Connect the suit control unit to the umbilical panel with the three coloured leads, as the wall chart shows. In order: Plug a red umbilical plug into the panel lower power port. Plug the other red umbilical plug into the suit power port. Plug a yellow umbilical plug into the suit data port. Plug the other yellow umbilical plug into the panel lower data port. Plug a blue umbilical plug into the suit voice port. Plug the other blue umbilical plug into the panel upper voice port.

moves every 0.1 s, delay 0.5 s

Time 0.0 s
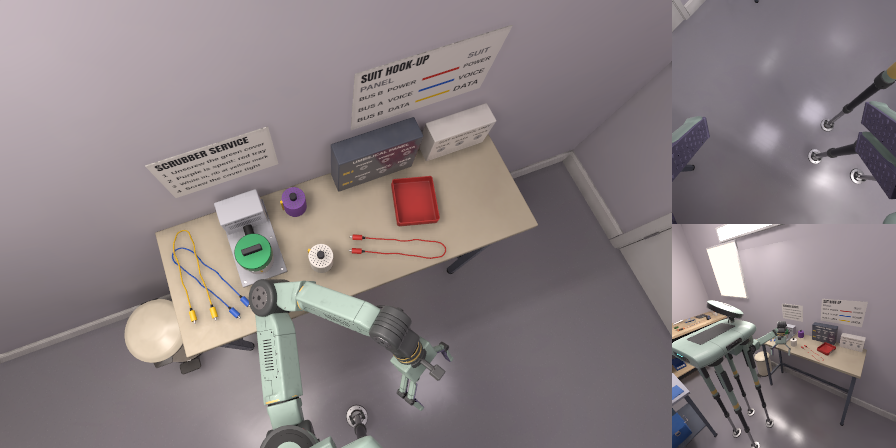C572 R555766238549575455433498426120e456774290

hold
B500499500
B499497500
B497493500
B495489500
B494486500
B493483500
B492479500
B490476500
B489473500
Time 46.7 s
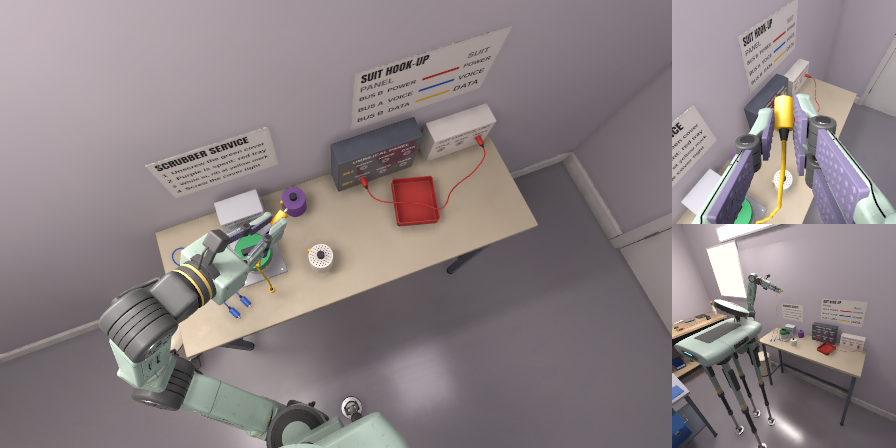C572 R473663303557548567576500435017e413719242

B491456500
B491456499
B492458499
B492459500
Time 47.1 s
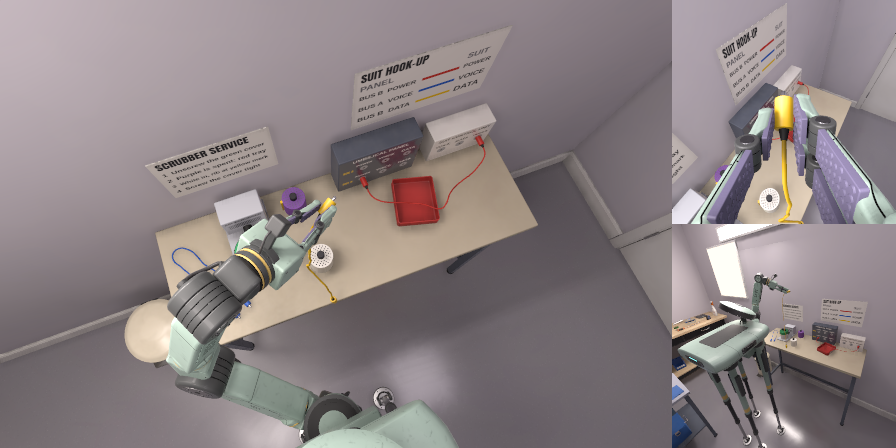C572 R493663308557548567576500435017e433719247

B492461500
B492462500
B493464500
B493465500
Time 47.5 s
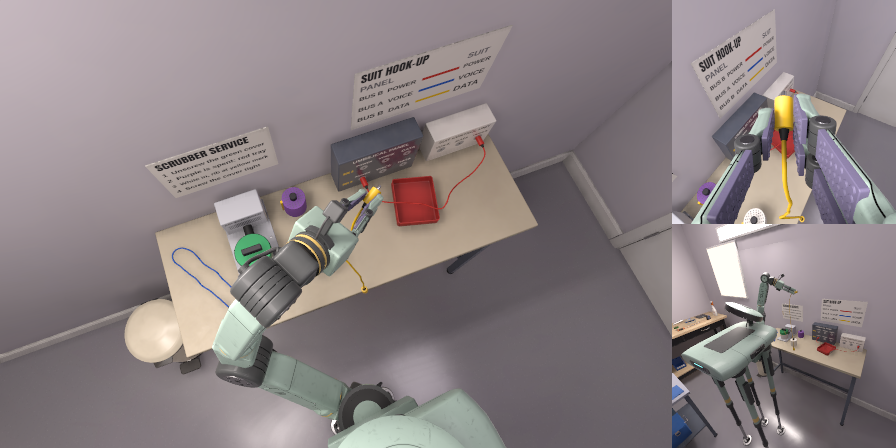C572 R512663313557548567576500435017e451719252

B494468499
B494470499
B495472500
B495475500
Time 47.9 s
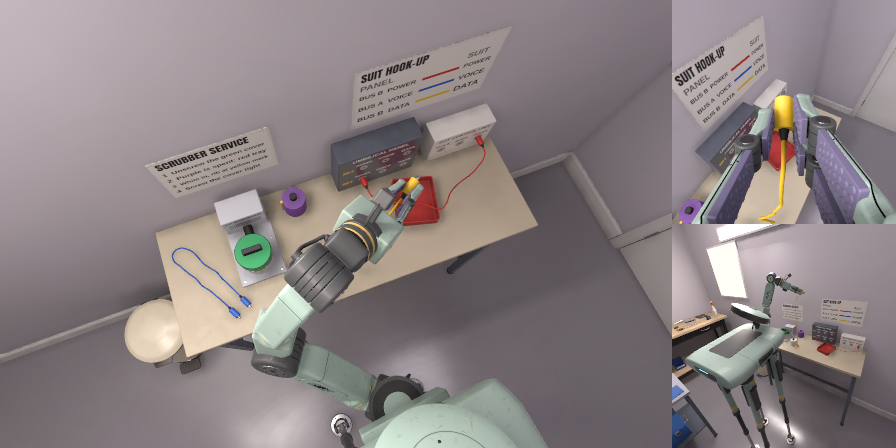C572 R528663317557548567576500435017e468719256

B495477500
B496480500
B497483500
B497486500
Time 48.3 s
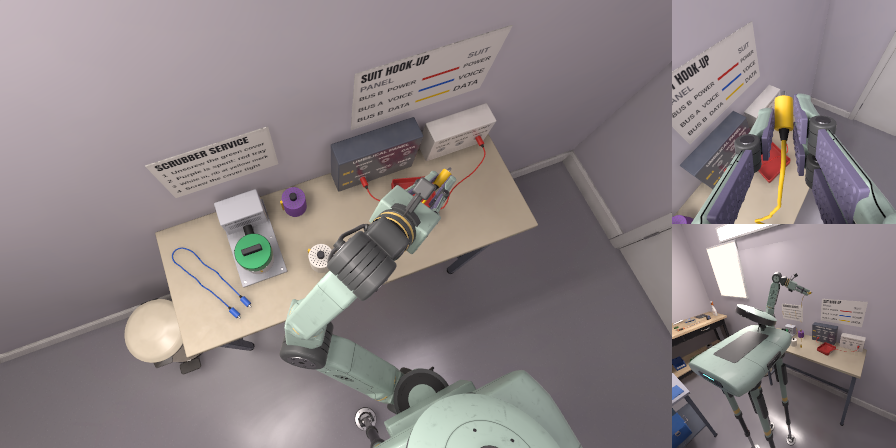C572 R542663321557548567576500435017e482719260

B497488500
B498491500
B499493500
hold
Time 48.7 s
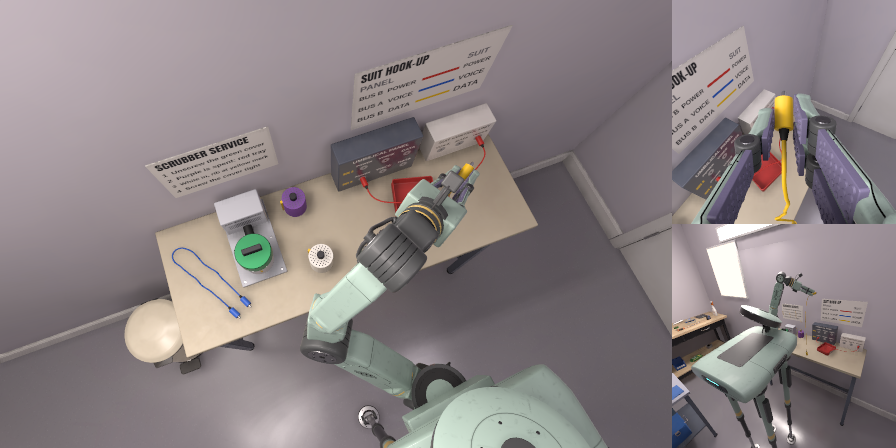C572 R551663323557548567576500435017e492719262

hold
hold
hold
R494500505500498500500
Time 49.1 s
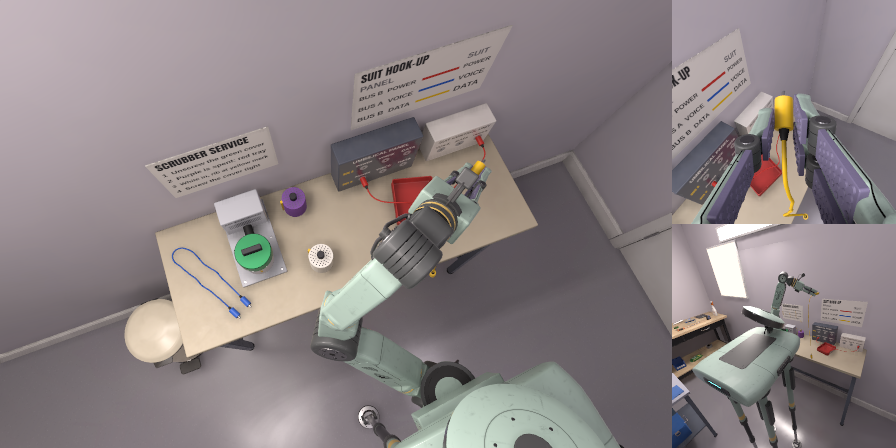C572 R556663324557548567576500435017e497719264

R487499511500496500500e500501502
R476499520501493500500e501501504
R468499529501490500500e501501503
R461500536501486499500e501501503
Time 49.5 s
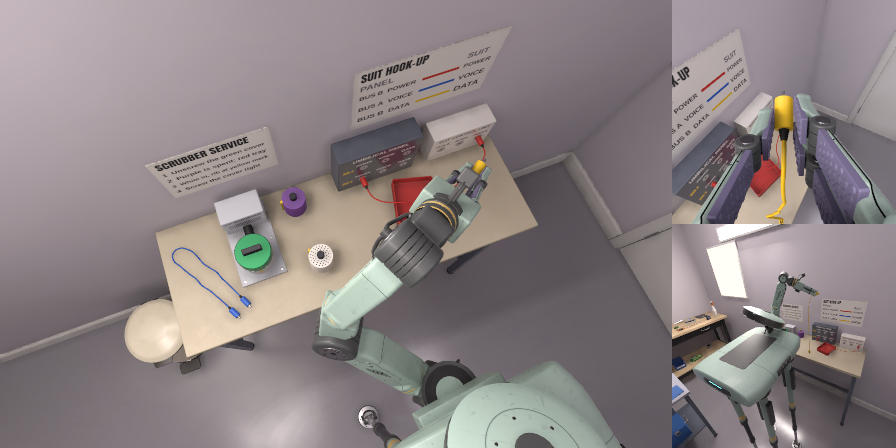C572 R556663325557548567576500435017e498719264

R461502538501485499500e501501505
R473510535500485500500e499504504
R490519530499487501500e495507503
R511530523497488502500e493510503
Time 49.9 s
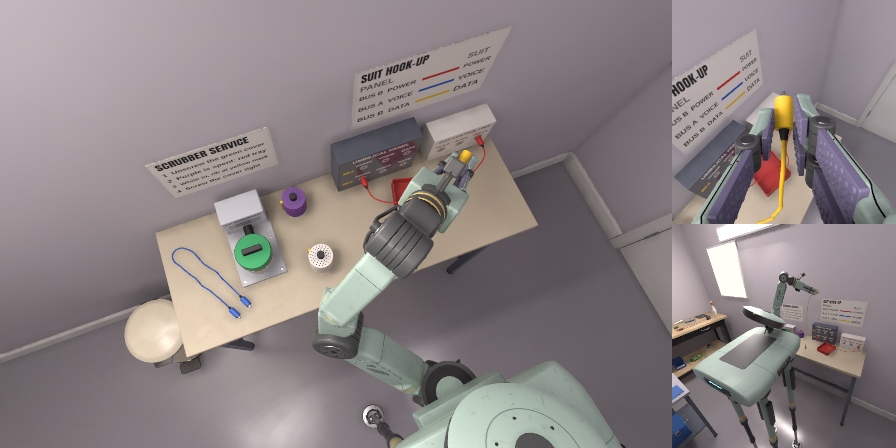C572 R549663331552547571581500441017e498720265

R527539517496490502500
R537546515495491502500e496514514
R541548513494492502500e501513520
R543548512493492501500e505507518
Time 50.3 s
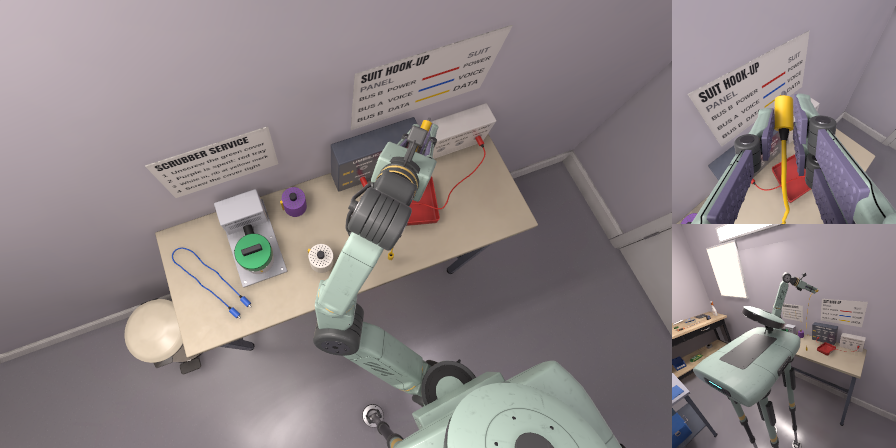C572 R536666347537547580591499459017e499720267

R542547512494492501500e508506521
R543548512494492501500e512508527
R541547512494492501500e515504524
R541547512493492500500e518499521
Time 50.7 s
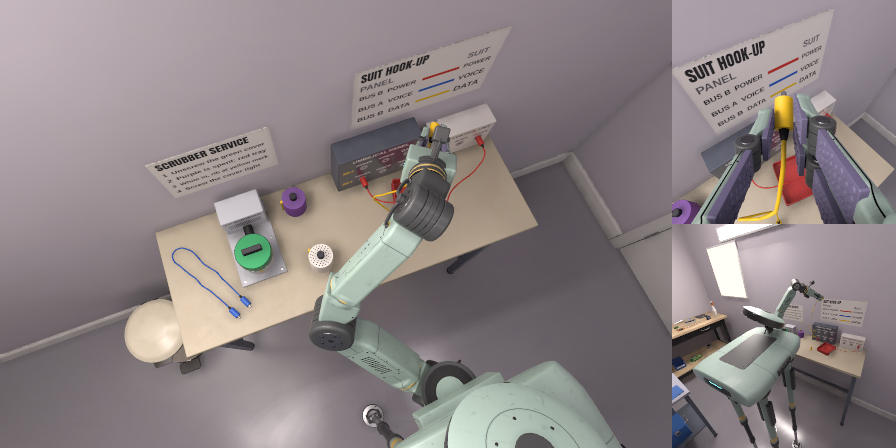C572 R547683354523553582596500473017e496725270

R541547511493492500500e522505530
R542548512494492500500e525508533
R541549514495492500500e526505528
R535549516496492500500e524503522
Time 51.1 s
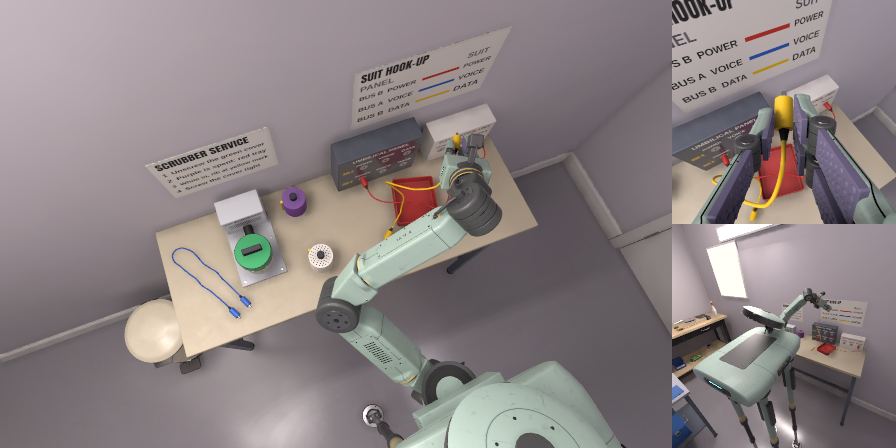C572 R566704359512560579599500485017e499729279

R530550518497492500500e522507522
R525554522497492500500
R520555524498492499500
R517555526500491499500
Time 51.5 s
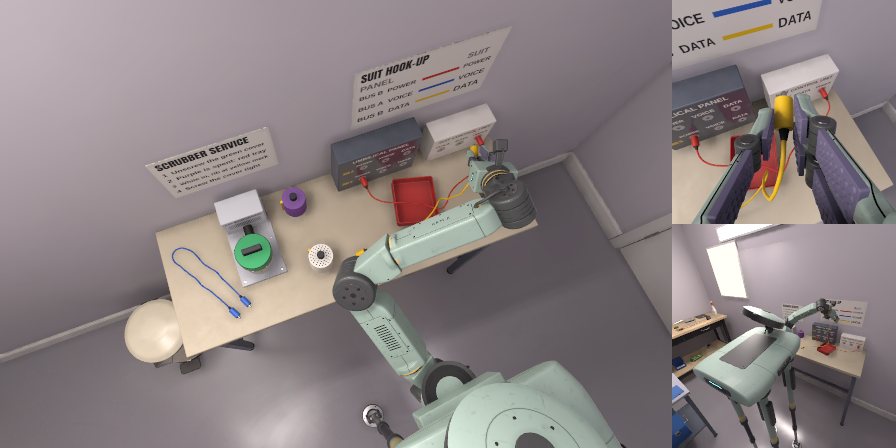C572 R584724364502567574600500497017e509731291

R516556527500491500500
R515556527500492500500
R514555527501492500500
R511551527501492499500
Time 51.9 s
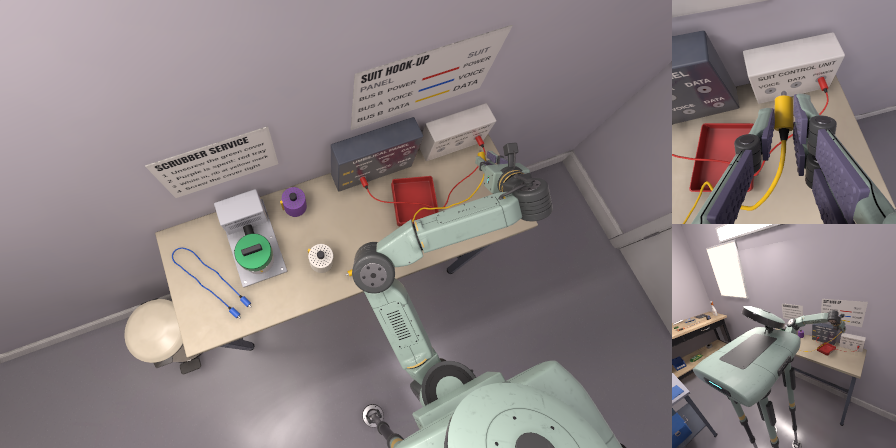C572 R596747372493571570599501510017e519733300

R507546526500493499500
R502538525500495500500
R498528522500497500500
R495517515500498500500
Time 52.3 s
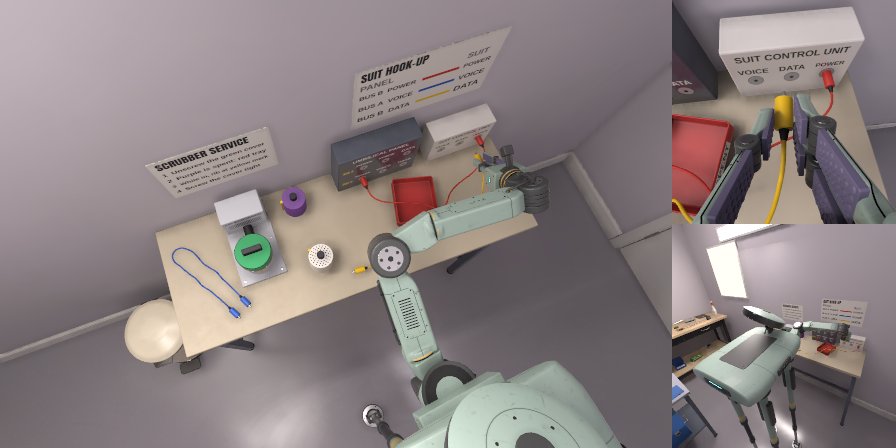C572 R603771384483571569597500523017e528740309

R495509510
R497504505
R499501502
hold
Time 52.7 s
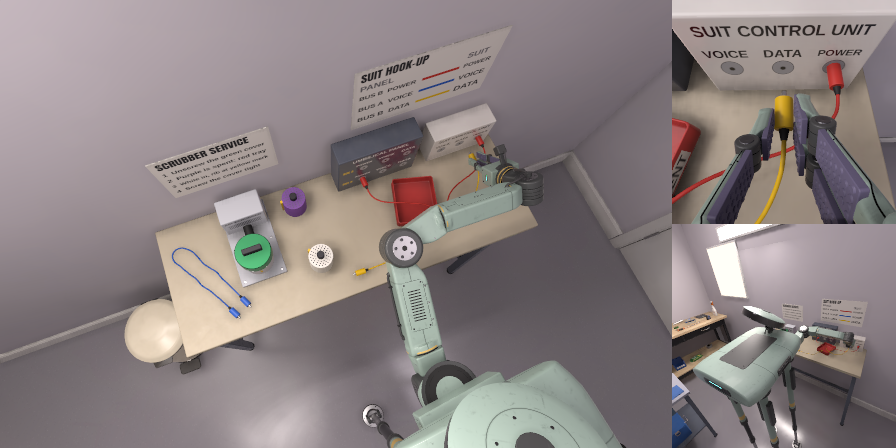C572 R606789394477571567595501532017e537749316

hold
hold
hold
R499499500
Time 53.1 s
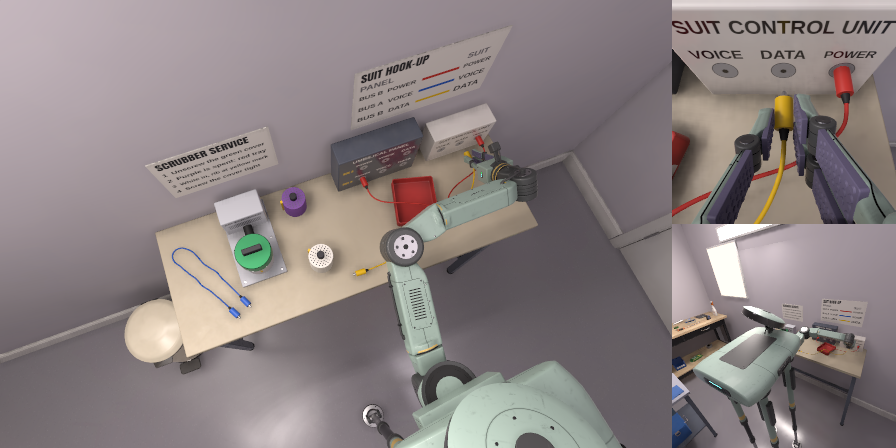C572 R605793398476571567594500534017e538752317

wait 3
R498503504
R497505509
R496507511500499500500
R497506510
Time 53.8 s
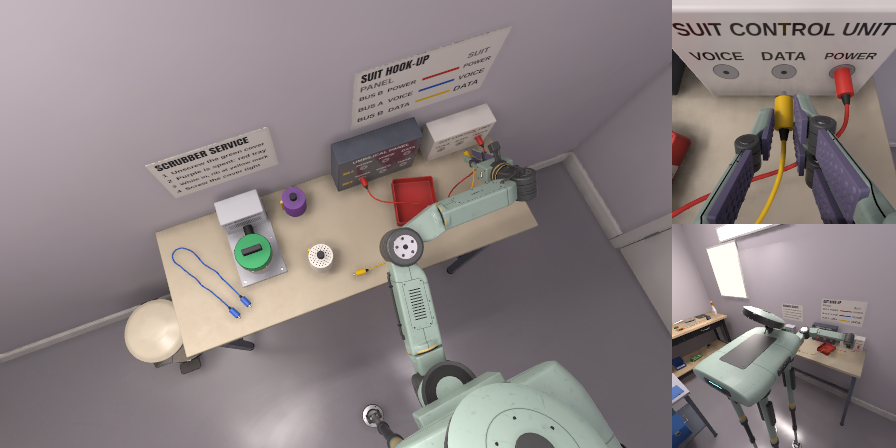C572 R605793398476571567594500533017e538752317

R497503508501500500500
R497501507
R497500507
R497500507
R497500507
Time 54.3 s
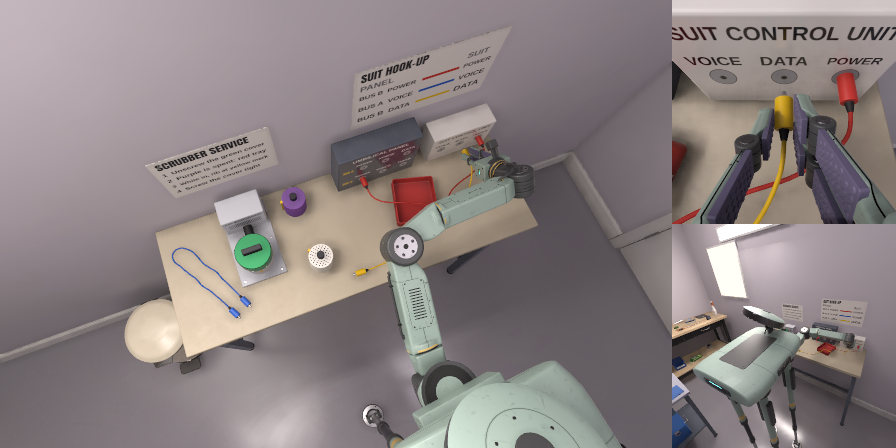C572 R604794401476571566594500534017e539754318

R497500507
R497500509
R496501511
R496501510
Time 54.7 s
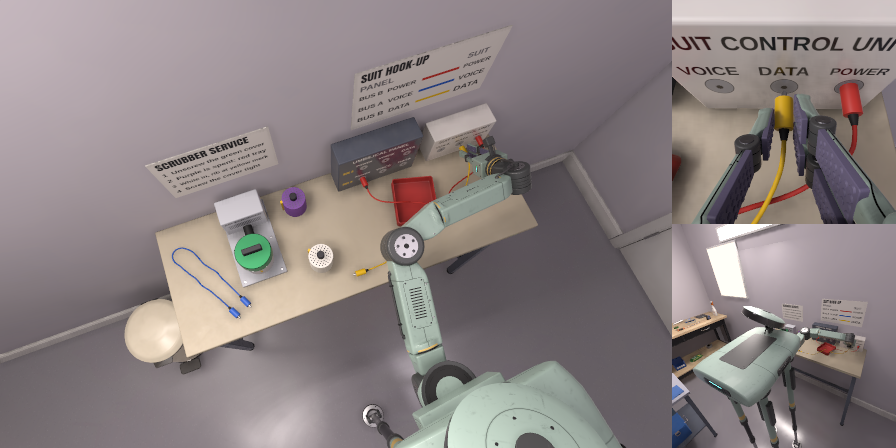C572 R602795404476570567594500534017e539754318

hold
R498500503
R499500501
R499500500
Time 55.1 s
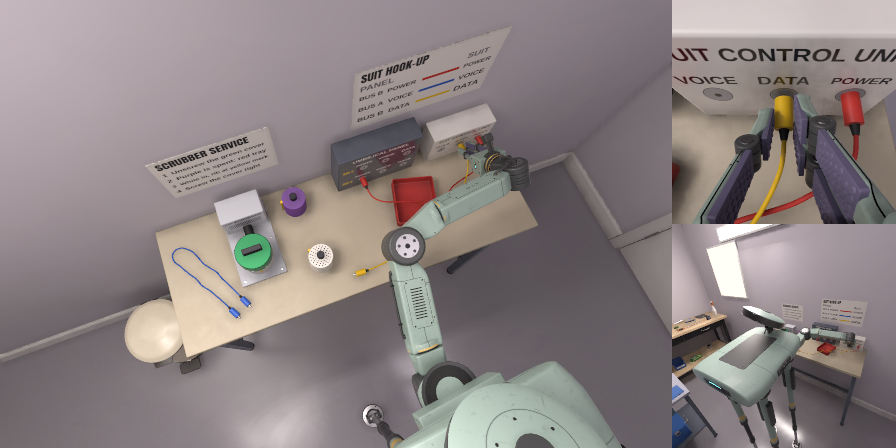C572 R602795406476571566594500534017e540755318

R500500499
hold
hold
R500499499500499500517
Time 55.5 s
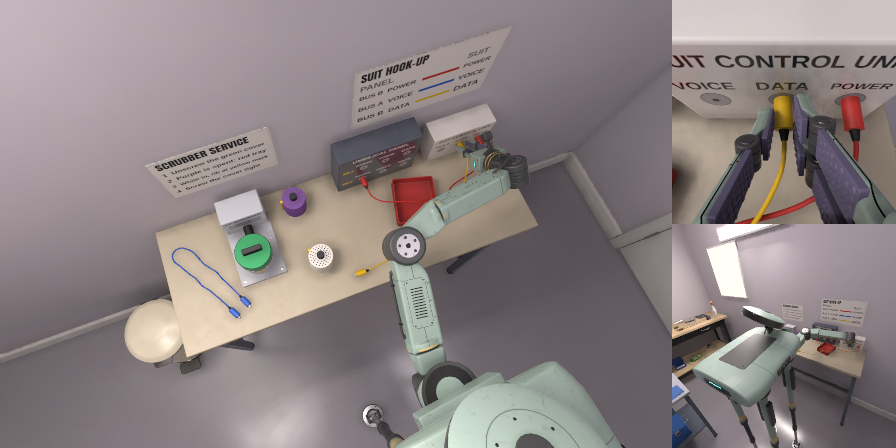C572 R601795408476571566594500534017e540755318

hold
hold
R500500499
hold
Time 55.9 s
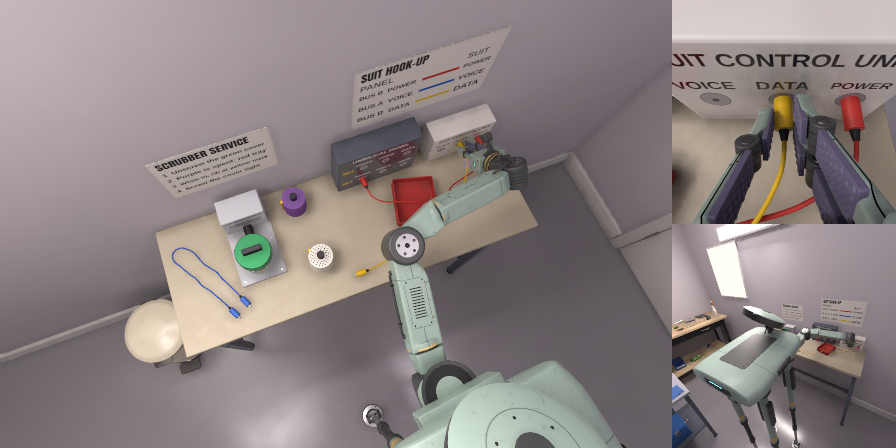C572 R601795407476570567594500534017e540755318

hold
hold
hold
R501497498
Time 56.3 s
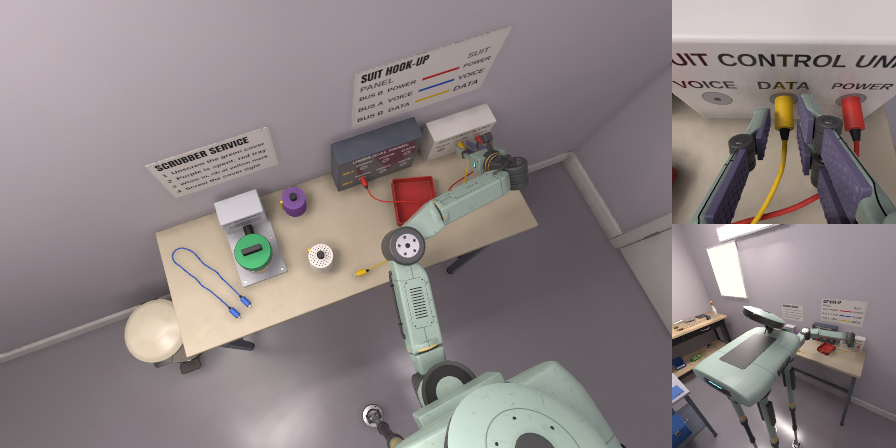C572 R601795407475570567594500535028e540755318

R501492496
R501486491500499500500
R499482486500498499503
R493479479500499499500
R485477473500501498506
R476479467501504498500e460491482
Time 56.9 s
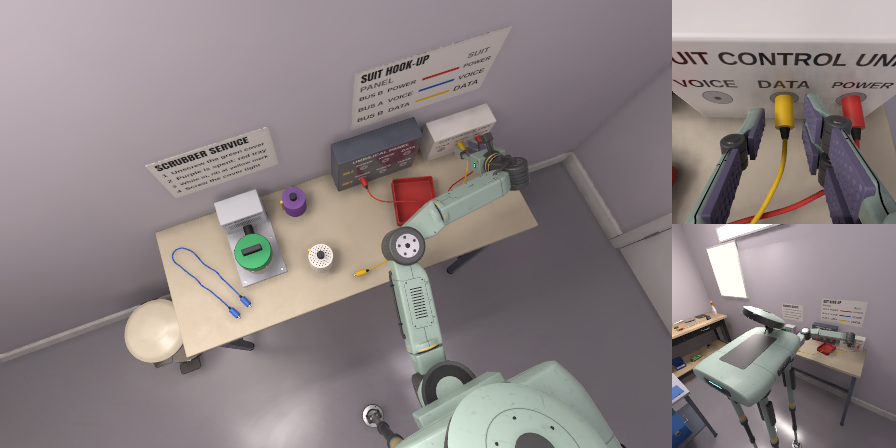C572 R602795407475570567594500535034e540755318

R470480464501505497503
R470484467500505497500
R473486471500505498500
R480491478500504498500
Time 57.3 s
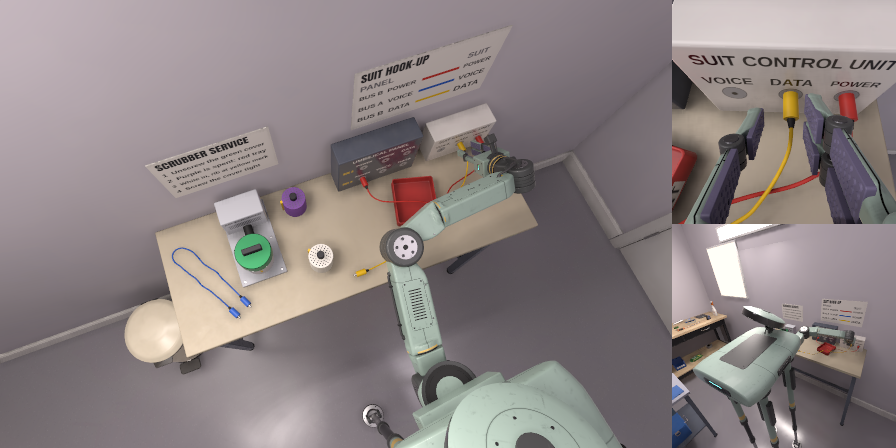C572 R601788401475570567593499536037e537750316

R487494486
R494498494
R498500498499500500500
R500500500
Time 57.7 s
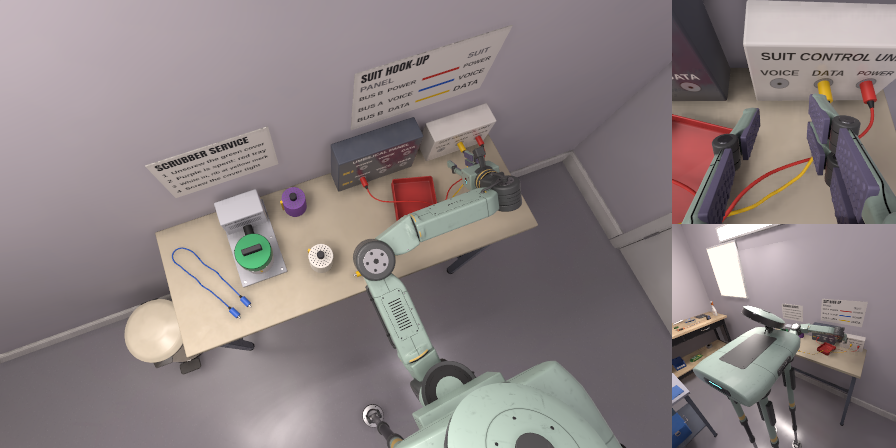C572 R589779387482570569595495530043e518747307

hold
hold
B498497500
B495491500
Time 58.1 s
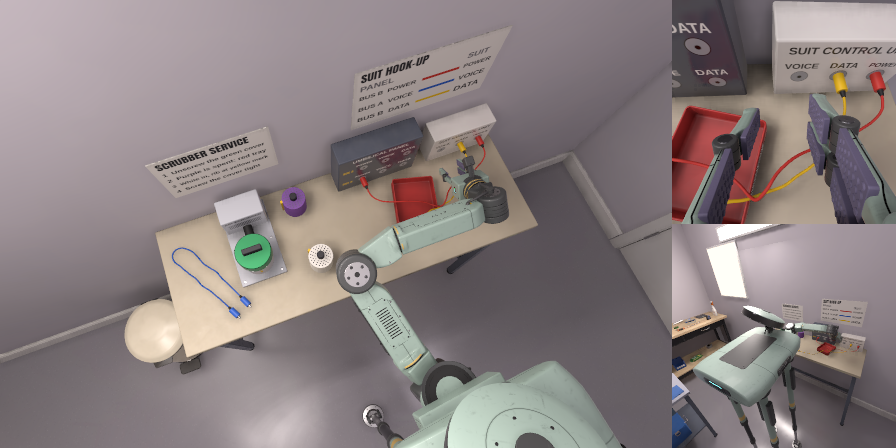C572 R583776380486570570596493526043e509747301

B492485500
B489479500
B486474500
B483470500
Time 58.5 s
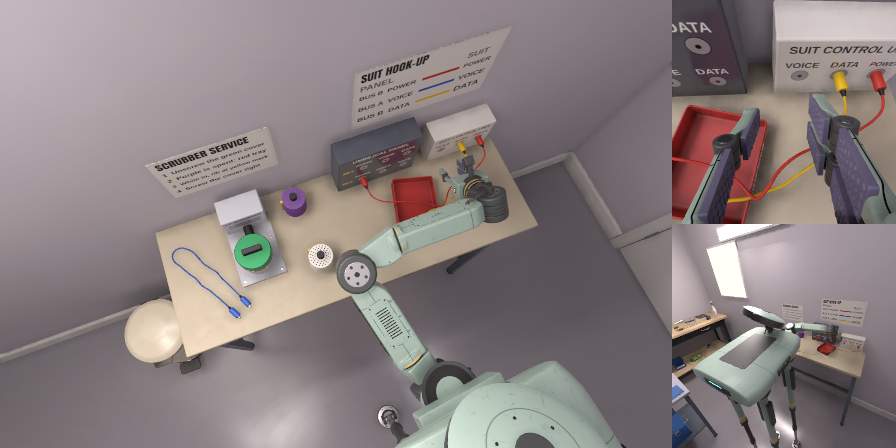C572 R583776380486571570596493526043e509747301

B481465500
B479463500
B478460500
B477458500
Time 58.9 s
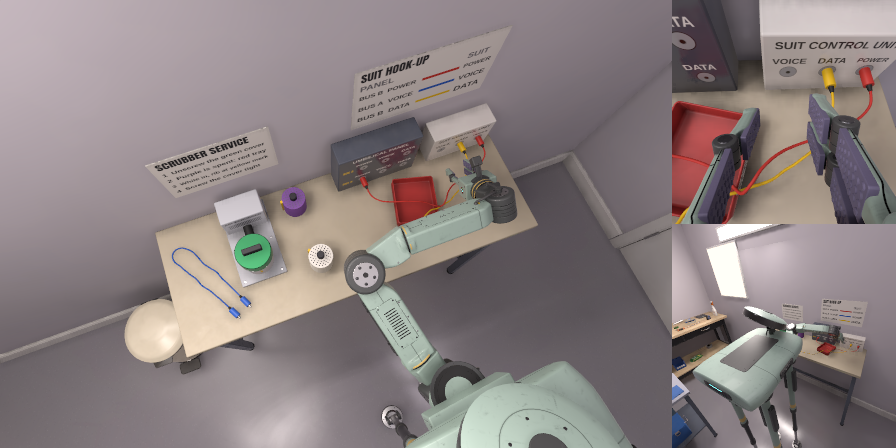C572 R589776380487571570596493526043e516747301

B477458500
B476457501
B477459501
B478461500
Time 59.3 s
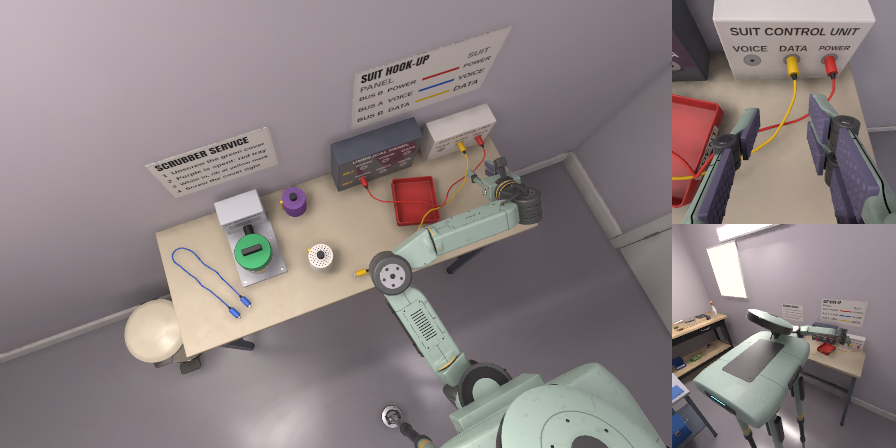C572 R605776379487571570596493526043e532747300

B480464500
B482467500
B485472500
B487476500
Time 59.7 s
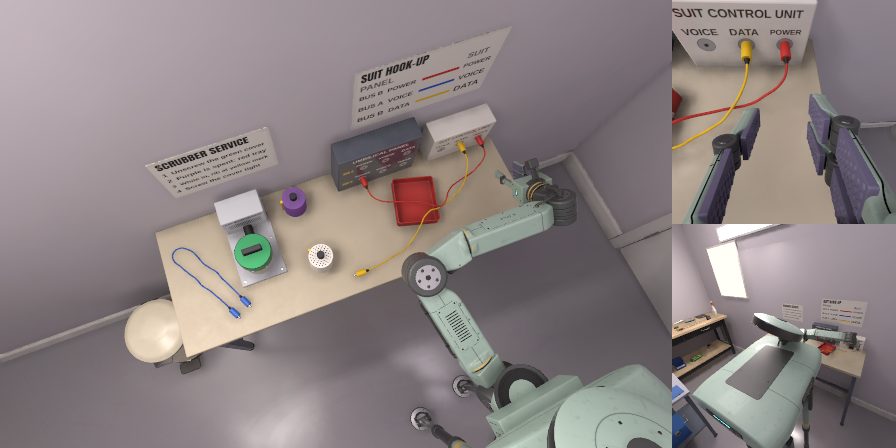C572 R626776378486571569596493526043e553747299

B490482500
B493488500
B496494500
hold
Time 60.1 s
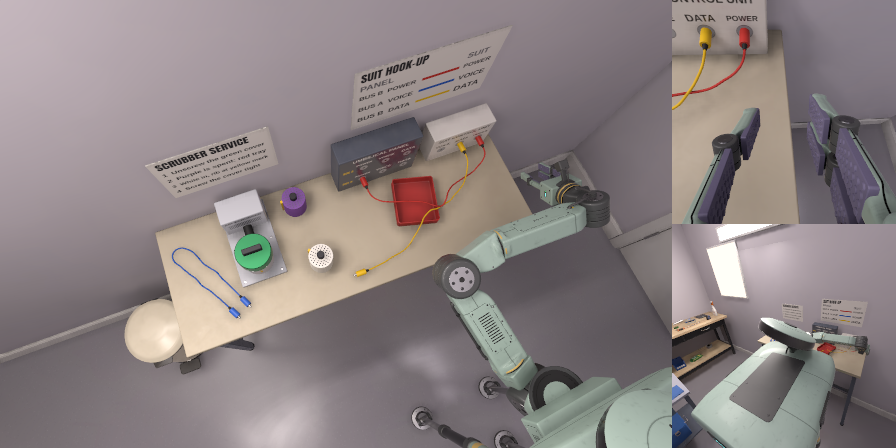C572 R644776377486571570596493526043e571747298

hold
R499500499
R493501497500497500500
R485501493500494500500
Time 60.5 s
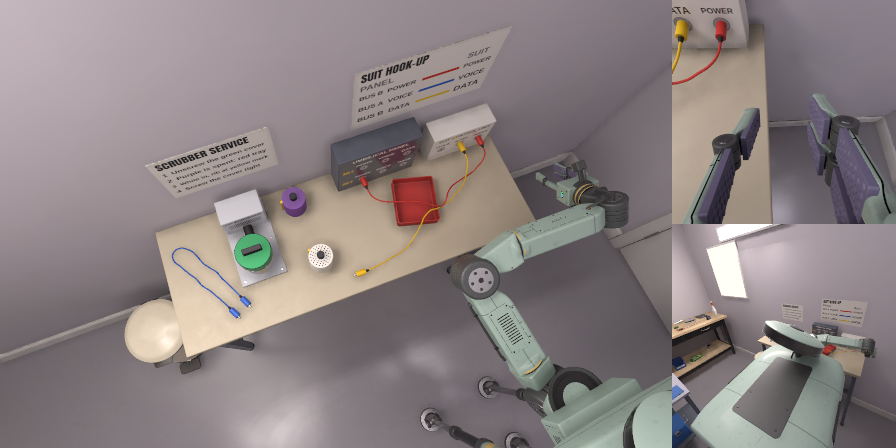C572 R654776376486571570596493526043e580747297

R473502487500490499500
R462504482500486499500
R450505477500482499500
R444506474499480499500
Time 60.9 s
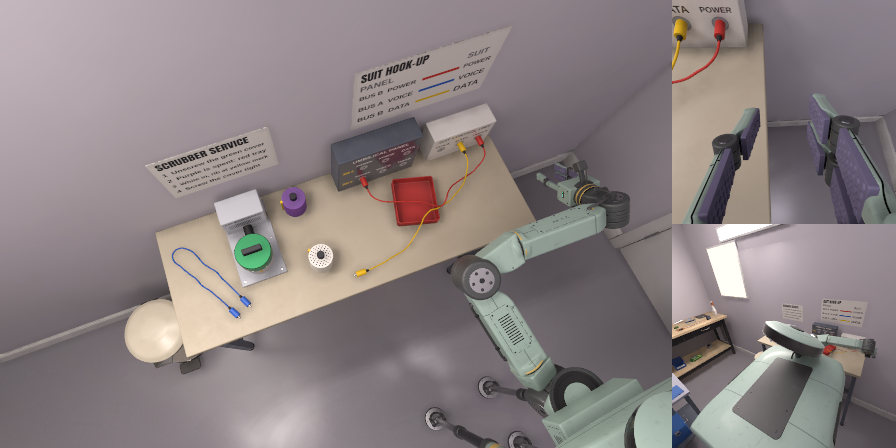C572 R654776376486571570596493526043e580747297

R440506471499478499500
R441506472499477499500
R440506472500477500500
R439506471500477500500
